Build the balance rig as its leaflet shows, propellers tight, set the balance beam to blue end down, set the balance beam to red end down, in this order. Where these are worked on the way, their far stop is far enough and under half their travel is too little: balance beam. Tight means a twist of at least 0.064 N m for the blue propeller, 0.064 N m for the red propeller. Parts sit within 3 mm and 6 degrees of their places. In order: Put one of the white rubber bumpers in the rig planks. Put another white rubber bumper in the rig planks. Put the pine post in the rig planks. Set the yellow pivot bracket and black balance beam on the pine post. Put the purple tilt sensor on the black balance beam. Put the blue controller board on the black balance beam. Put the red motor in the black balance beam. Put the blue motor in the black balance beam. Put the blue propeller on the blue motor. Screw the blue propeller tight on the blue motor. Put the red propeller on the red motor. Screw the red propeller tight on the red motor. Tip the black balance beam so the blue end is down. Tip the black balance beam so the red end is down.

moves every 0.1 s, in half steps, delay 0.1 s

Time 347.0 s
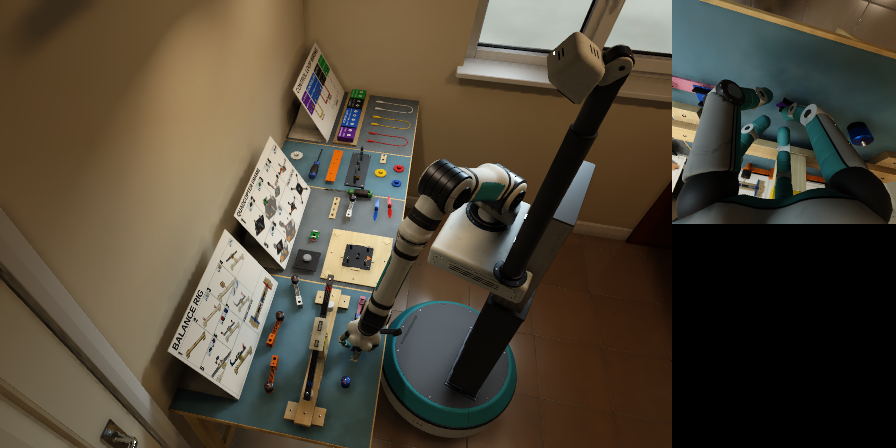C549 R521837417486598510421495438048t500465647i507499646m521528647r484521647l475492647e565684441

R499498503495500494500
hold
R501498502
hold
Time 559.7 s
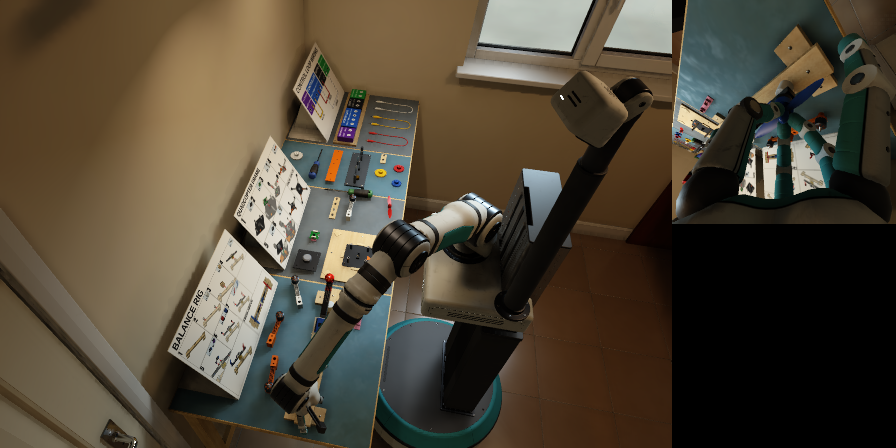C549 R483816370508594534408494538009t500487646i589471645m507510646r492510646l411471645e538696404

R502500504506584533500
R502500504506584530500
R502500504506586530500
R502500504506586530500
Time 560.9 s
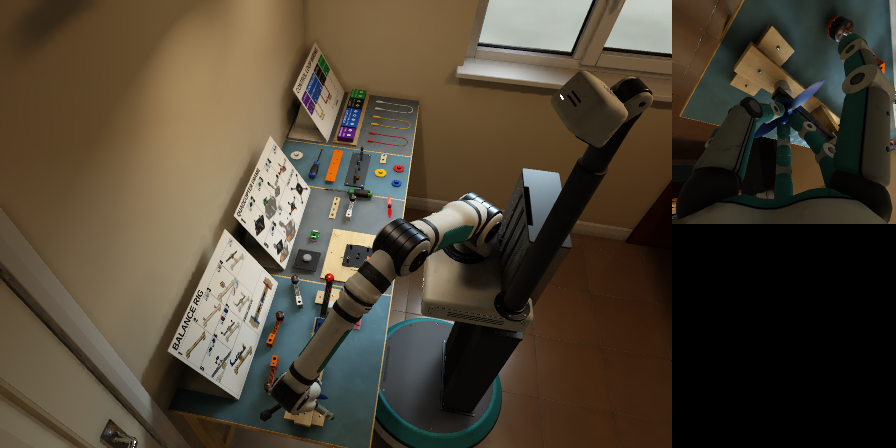C549 R483816370507594534535466587009t500488646i589471645m507510646r492510646l411471645e538695405

hold
Rt500510494m493493495r506492495
R501498502t500503498m498498498r502497498
Rt500499500m500501500r499500500
hold
Rt500499500m500501500r500501500
Rt500499500m501501500r500501500
Rt500497500m502502500r499503500
Rt500493500i508498496m505506500r496506499l492497496
Rt500490500i513496493m506508500r493510499l487496492
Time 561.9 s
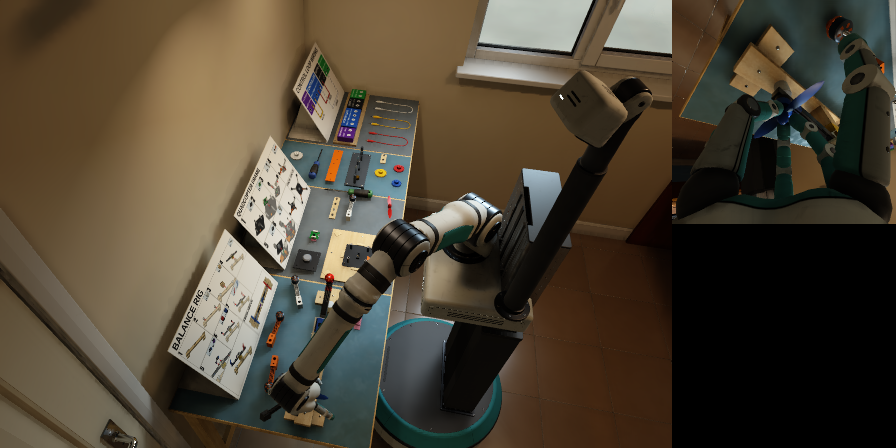C549 R482816370507594534534465587016t500484646i589471645m509513646r490513647l411471645e538695405

Rt500490500i513496492m507509500l485495491
Ri513496491r496506501l487496491
Rt500497501i511497492l489496491
Ri510497493l492498493
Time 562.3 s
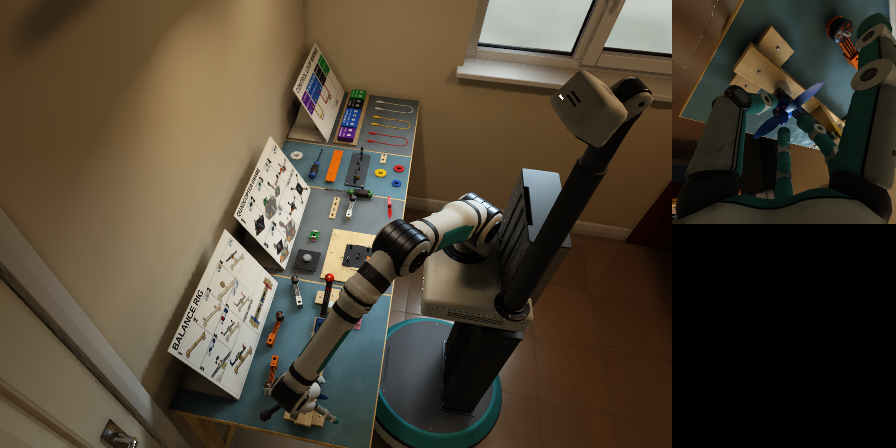C549 R483816370507594534534465587038t500473646i604466636m515521646r484522646l395466636e538695405

Ri506498495l494498495
hold
Ri501499499
R503496501i503499497
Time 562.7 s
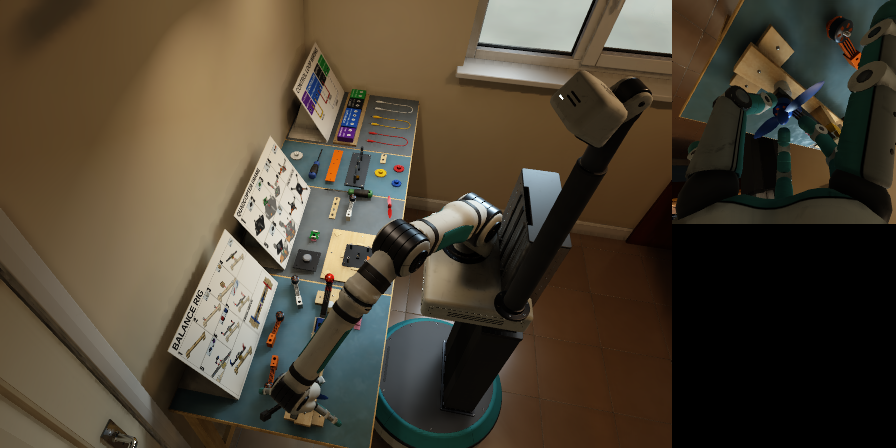C549 R483816370507594534534465587039t500473647i610464631m516522646r484523647l387463629e538695405

R503494501i503499497
R503492501
R502490499
R502488499
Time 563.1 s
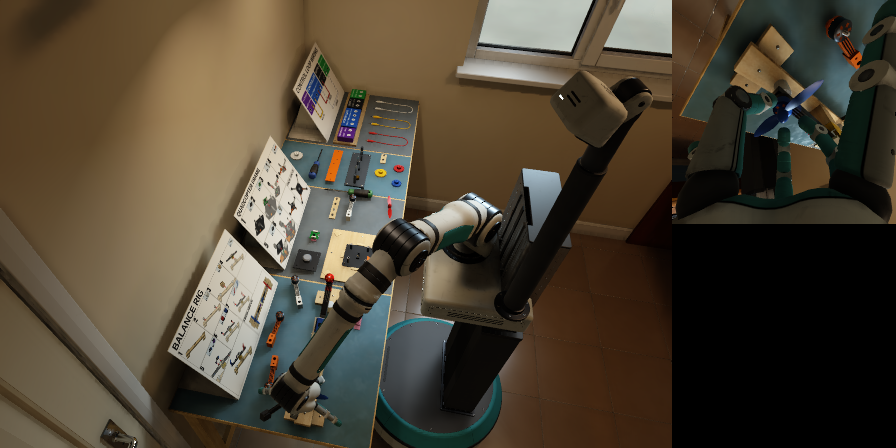C549 R483815370507594534534465587039t500473647i612464630m516522646r484523647l387463629e538695405

R502488499
R502490499
R501492497
R502494499
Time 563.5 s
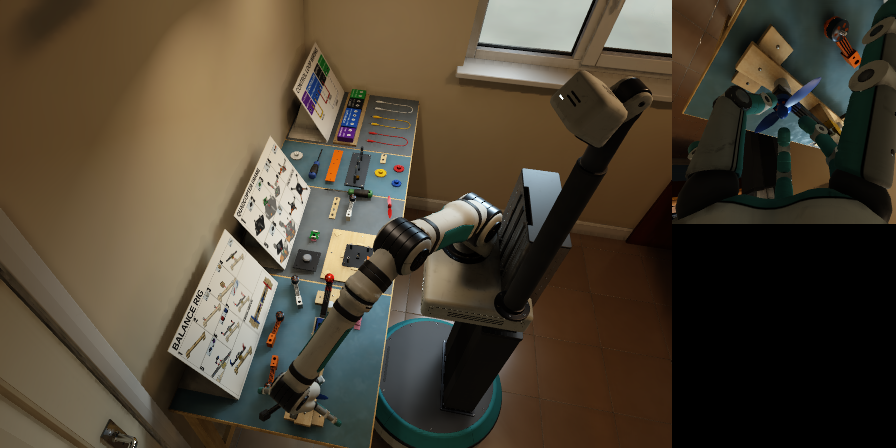C549 R482813369507594534534466587039t500473647i611464631m516522646r484523647l387463629e539694405

R503496501
hold
hold
R503498501497482495500t500503500m498497500r502497500
R504498503495460487500t500504498i501500499m498498499r502497499
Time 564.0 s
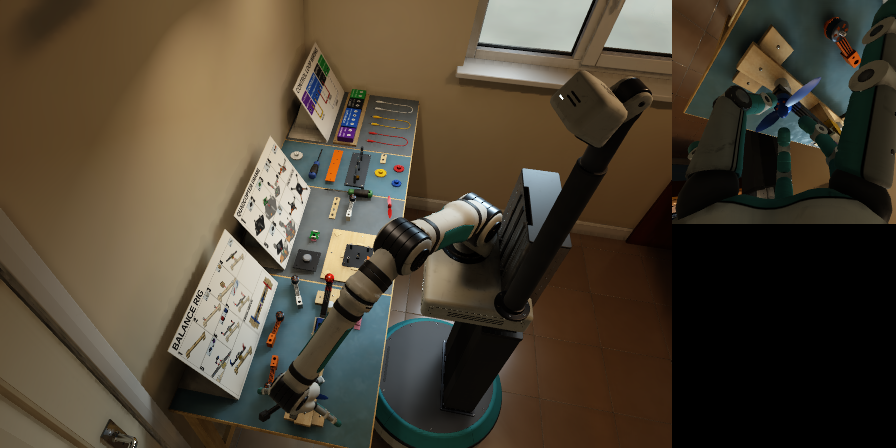C549 R482813369507594534533466588039t500473647i611464631m516522646r484523647l387463629e539694405

R504498503495440478500t500502500m500499500r501499500
R503498501494424471500t500502500m500499500r501499500
R503498501494416470500t500506498i500500499m497496498r503496498l502501502
R504498503494414470500t500499500i502499498m500500501r501499500l500501500
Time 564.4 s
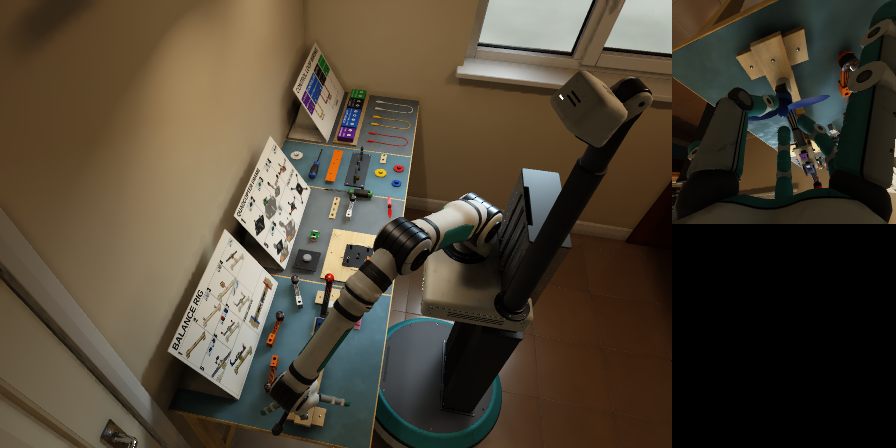C549 R482813369507594534480468593034t500476647i610464632m515520646r485521647l387463629e539694405

R504498503494416470500t500498500i504499496m500500501l500500499
R503498501494416470500i504499496r499501501l499499499
R501496502494414470500i504499496l499499499
R501496502494414470500
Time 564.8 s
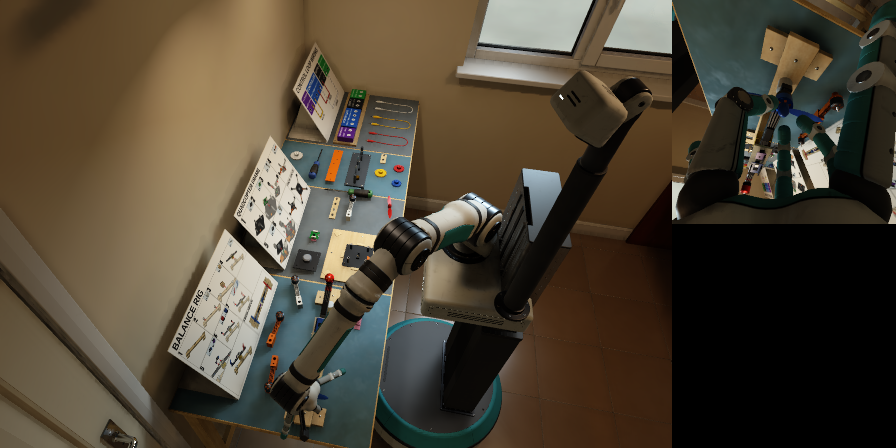C549 R483813369507594534422484560033t500476646i610465632m515520647r486519646l387463629e539694405

R501498502495416469500
R501498502495416469500
R503498501494414470500
R503498501494414470500l498500498
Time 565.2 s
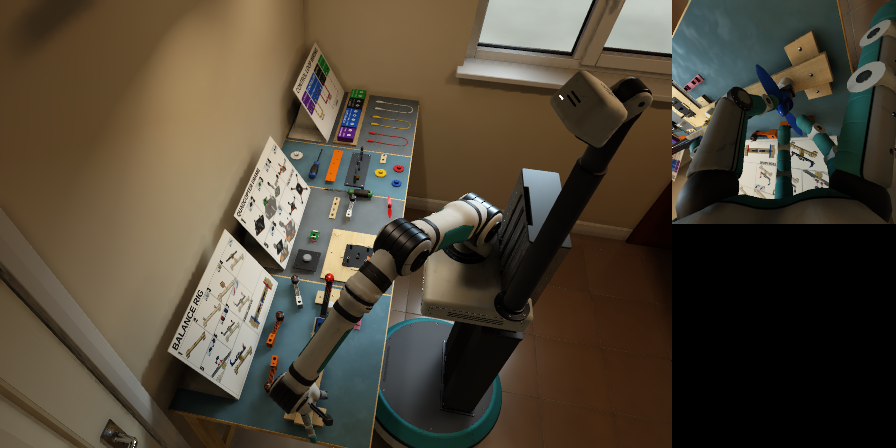C549 R482813369507594535400508500033t500476646i611464631m515520647r486519646l389464631e539695405

R501498502494416470500
R501496502493416468500
R503496501493414468500l497499497
R503498501494414470500
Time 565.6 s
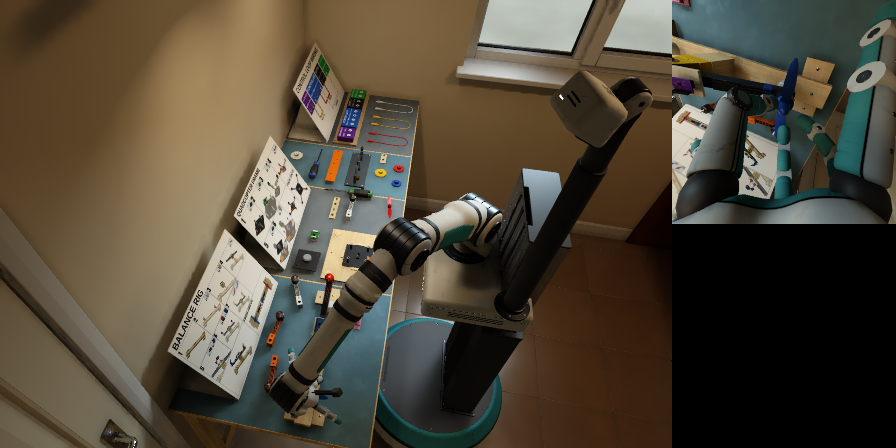C549 R482813369507594534426528439033t500476646i611464631m515520647r486519646l389464631e539694405

R504498503494414470500
R504498503494416471500
R504496503496428475500l498499498
R504498503495440478500
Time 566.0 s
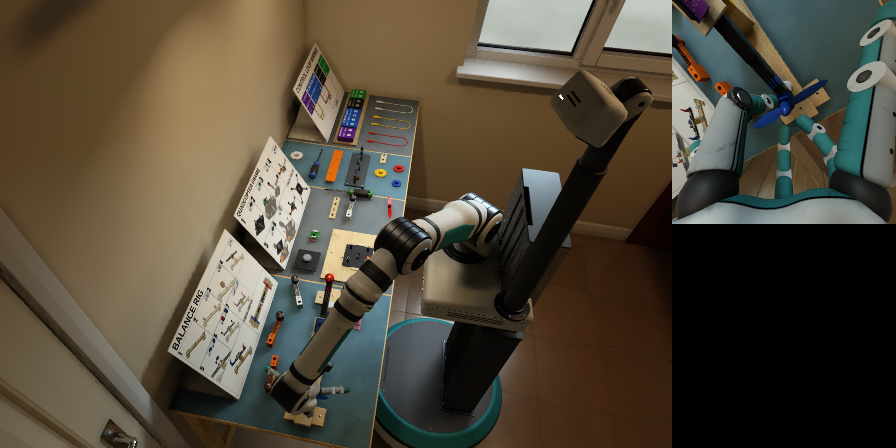C549 R482813369506594534485535408033t500476646i611464631m515520647r486519646l388464630e539694405

R503498501496454484500
R501498502499468489500l500500499
R502502504499484494500
R504506507
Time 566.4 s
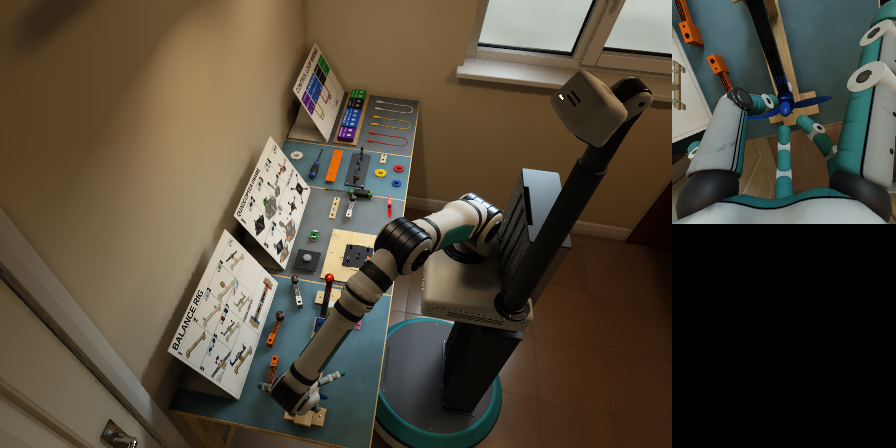C549 R482813369506594535518533407033t500476646i611464631m515520647r486519646l388464630e539694405

R505508506l497499497
R505508504l496499496
R502506504l496499496
R502502504
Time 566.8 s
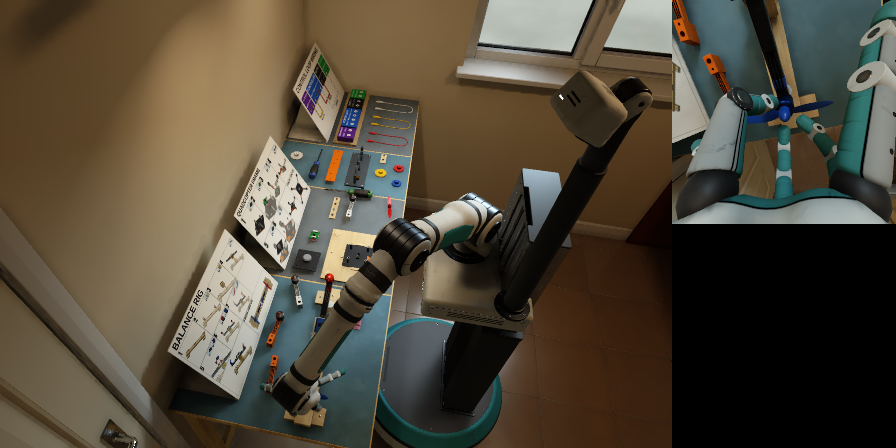C549 R483815370507594534518533407033t500476646i611464631m515520647r486519646l390464631e538695405

Rl496499496
R503498501l496499496
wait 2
Rt500501500i502499498m499498499r501499500l498499498
Rt500504500m497495499r503496500
Rm497496500
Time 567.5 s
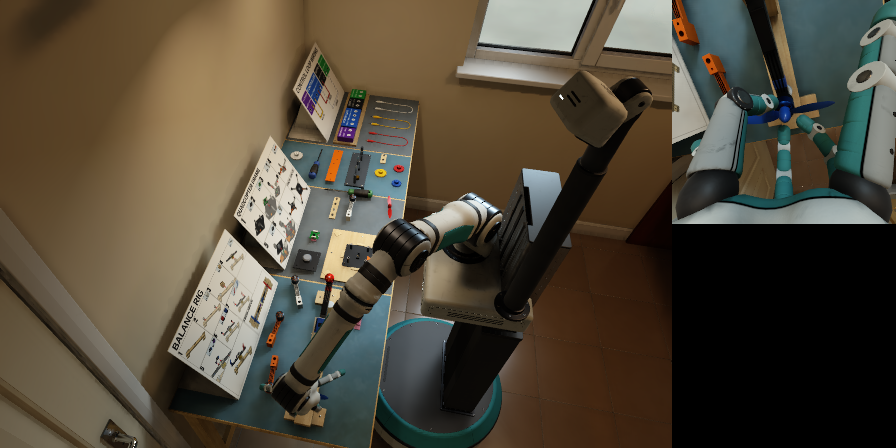C549 R483816370507594534518533407033t500476646i611464631m514520647r486519646l389464631e538695405

Rt500504500m497497500r503496500
Rt500504500m497497500r503496500
Rt500504500m497496500r503496500
Rt500504500m497496500r503496500
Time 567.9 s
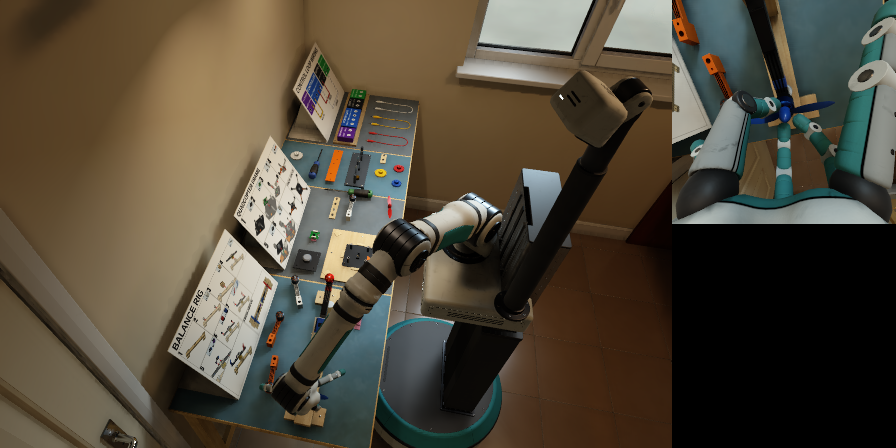C549 R483816370507594534518533407022t500481646i611464631m511515647r489515647l389464631e538695405

Rt500504500m497496500r503496500
Rt500504501m497496500r503496500
Rt500504501m497495500r503495500
Rt500501500m499498499r501498499
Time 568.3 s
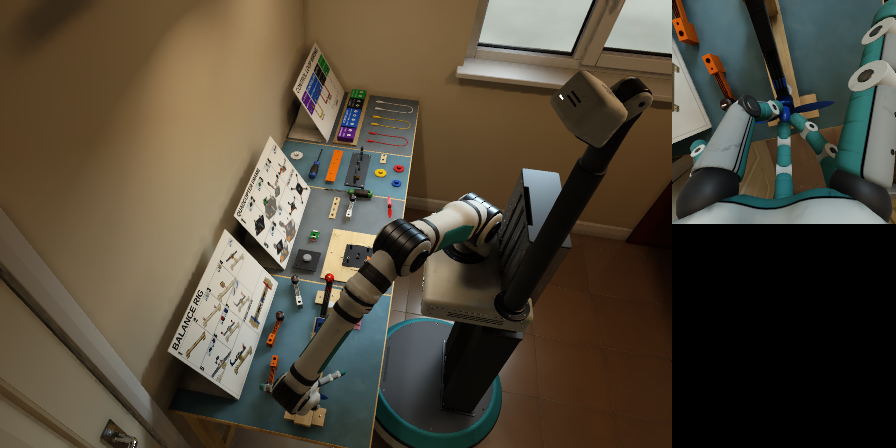C549 R483815370507594534518533407013t500485647i611464631m509512647r492511647l389464631e538695405

R502500504t500506496i500500499m496494496r504494496l499500499
Rt500511492i498501502m493490492r507491492l502501502
Rt500515490i495502505m491488491r509488491l506502505
Rt500514491i494502505l507502506
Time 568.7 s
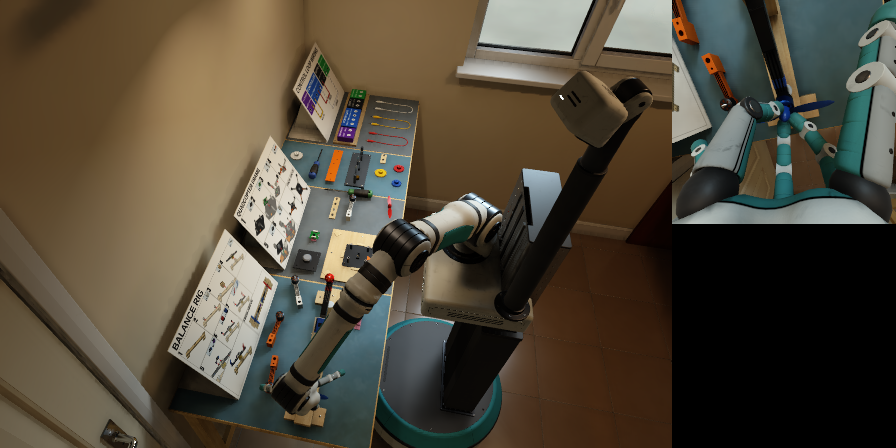C549 R483816370507594534518533407010t500486646i609465633m508511647r493510647l390464632e538695405

Ri494502505m492489492r508489492l507502506
Ri495501504l506502505
Ri496501503
hold
